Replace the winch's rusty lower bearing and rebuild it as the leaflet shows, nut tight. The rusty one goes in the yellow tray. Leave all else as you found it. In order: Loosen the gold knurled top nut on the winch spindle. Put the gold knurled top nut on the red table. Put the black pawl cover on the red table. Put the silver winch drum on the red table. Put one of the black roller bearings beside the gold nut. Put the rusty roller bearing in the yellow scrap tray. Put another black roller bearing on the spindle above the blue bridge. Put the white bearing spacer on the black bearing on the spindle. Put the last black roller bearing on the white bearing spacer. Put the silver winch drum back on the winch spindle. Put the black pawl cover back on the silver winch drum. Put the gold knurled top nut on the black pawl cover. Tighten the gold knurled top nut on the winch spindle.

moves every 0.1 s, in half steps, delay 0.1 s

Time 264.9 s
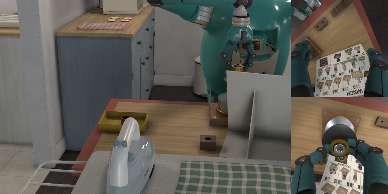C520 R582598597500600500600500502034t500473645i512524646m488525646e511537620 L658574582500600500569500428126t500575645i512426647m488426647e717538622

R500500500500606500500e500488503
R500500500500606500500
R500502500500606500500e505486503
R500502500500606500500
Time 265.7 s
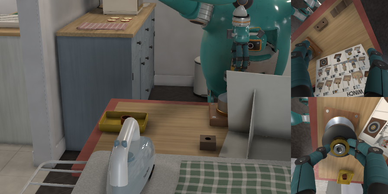C520 R582598597500600500499500400034t500473645i512524646m488525646e512531622 L658574582500600500569500428126t500575645i512426647m488426647e717538622

R498500499500604500500
R499500502500606500500
R499500502501606498500e505484506
R499500502501602498500
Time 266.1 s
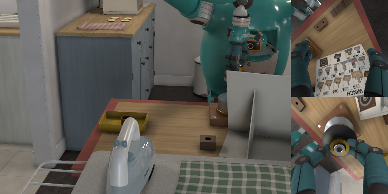C520 R582598597500600500428500431034t500473645i512524646m488525646e513528623 L658574582500600500569500428126t500575645i512426647m488426647e717538622

R499500502500584500500
R499500502500560500500
R500500500500532500500
R499500502500512500500
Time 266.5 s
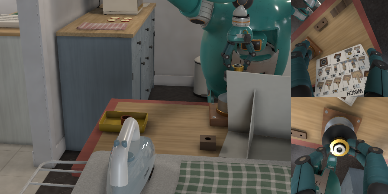C520 R582598597500600500401500487034t500473645i512524646m488524646e514526624 L658574582500600500570500428126t500575645i512426647m488426647e717537622

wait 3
Rt500515496i500489497m500489497
Rt500501500i500499500m500499500
Rt500499500i500501500m500501500
Rt500498500i500503500m500503500
Rt500497500i500504500m500504500
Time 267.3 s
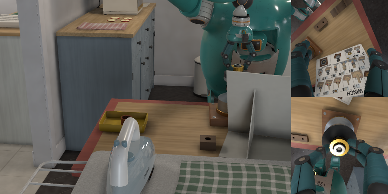C520 R582598597500600500400500492038t500471645i512525646m488526646e514526624 L658574582500600500569500428126t500575645i512426647m488426647e717537622

Rt500495500i500507500m500507500
Rt500494500i500506500
R501500498t500497500
hold
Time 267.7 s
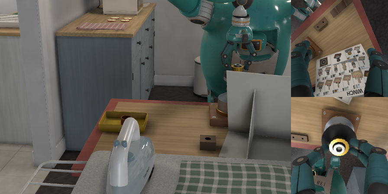C520 R582598598500600500400500492049t500466645i512532646m488532646e514526624 L658574582500600500569500428126t500575645i512426647m488426647e717537622

hold
Rm500501500
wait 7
R500500500500478500500
R500500500500452500500
R500500500500426500500e498504499
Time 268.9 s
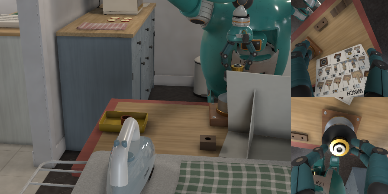C520 R582598597500600500401500485052t500465645i512533646m488534646e514526624 L658574582500600500569500428126t500575645i512426647m488426647e717537622

R500500500500406500500
R500498500500396500500
R500500500500394500500
R500500500500394500500e496514495
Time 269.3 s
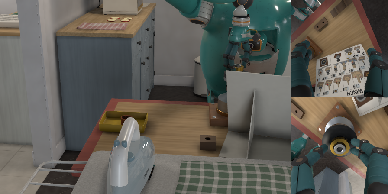C520 R582598597500600500431500428052t500465645i512533646m488534646e513528623 L658574582500600500569500428126t500575645i512426647m488426647e717537622

R500500500500394500500
R500500500500394500500
R498502499500394500500e498512496
R498500499500394500500
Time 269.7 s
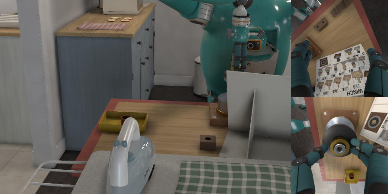C520 R582598597500600500504500400052t500465645i512533646m488534646e512532622 L658574582500600500569500428126t500575645i512426647m488426647e717537622

R500500500500394500500
R500502500500394500500e501510496
R500502500500394500500
R500500500500394500500
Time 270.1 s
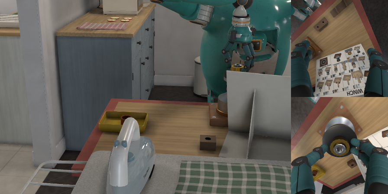C520 R582598597500600500574500433052t500465645i512533646m488534646e511534621 L658574582500600500569500428126t500575645i512426647m488426647e717537622

R499500502500396500500
R500500500500396500500e500508497
R500500500499394502500
R500498500499394502500
